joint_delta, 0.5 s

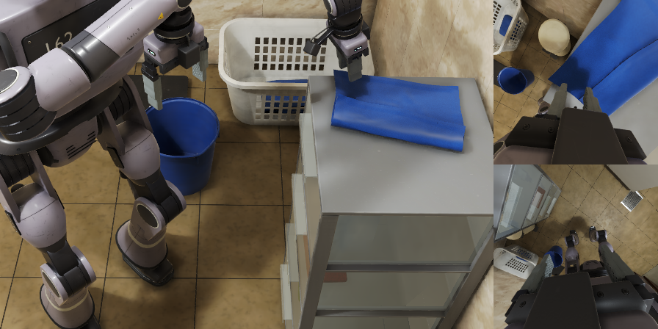R joints 108 -2 -79 87 108 -100 93, 336 62 440, 0 0 -100, 0 -100 0, 94. L joints 61 74 -57 102 -111 98 -89, 427 474 283, 9 23 -97, 92 -38 -1, 34. Torso joints 378. Camera 1005 -475 1258, -43 47 -77, 71 70 3

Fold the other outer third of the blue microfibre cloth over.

L479549509505523512641500
